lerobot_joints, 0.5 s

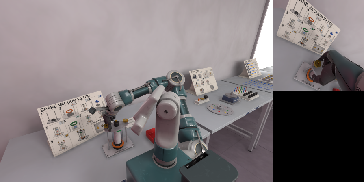R joints 135 20 -102 114 92 -79 95, 444 66 184, 0 1 -100, 100 -3 0, 32, tips 15 17 125, 14 84 126, 6 44 74, -10 40 66, -21 39 59. Torso joints 564. Base. Camera -204 253 657, 80 -47 -37, -51 -86 -2
{"j1.pos": 134.6, "j2.pos": 19.6, "j3.pos": -102.3, "j4.pos": 114.1, "j5.pos": 92.5, "j6.pos": -79.0, "j7.pos": 95.4, "grip.pos": 33, "thumb_x.pos": 15.4, "thumb_y.pos": 16.7, "thumb_z.pos": 124.7, "index_x.pos": 14.4, "index_y.pos": 83.5, "index_z.pos": 126.1, "middle_x.pos": 6.1, "middle_y.pos": 43.8, "middle_z.pos": 73.8, "ring_x.pos": -9.8, "ring_y.pos": 40.3, "ring_z.pos": 65.7, "little_x.pos": -21.5, "little_y.pos": 38.9, "little_z.pos": 59.3, "t1.pos": 564.3, "forward.pos": 0.0, "left.pos": 0.0, "turn_left.pos": 0.0}

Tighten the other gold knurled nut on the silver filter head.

{"j1.pos": 136.0, "j2.pos": 16.9, "j3.pos": -101.0, "j4.pos": 115.7, "j5.pos": 94.5, "j6.pos": -79.6, "j7.pos": 99.2, "grip.pos": 27, "thumb_x.pos": 15.7, "thumb_y.pos": 17.0, "thumb_z.pos": 124.6, "index_x.pos": 16.2, "index_y.pos": 70.5, "index_z.pos": 124.3, "middle_x.pos": 6.6, "middle_y.pos": 43.3, "middle_z.pos": 73.8, "ring_x.pos": -9.9, "ring_y.pos": 40.4, "ring_z.pos": 65.5, "little_x.pos": -21.2, "little_y.pos": 38.9, "little_z.pos": 59.4, "t1.pos": 564.0, "forward.pos": 0.1, "left.pos": -0.2, "turn_left.pos": -0.1}
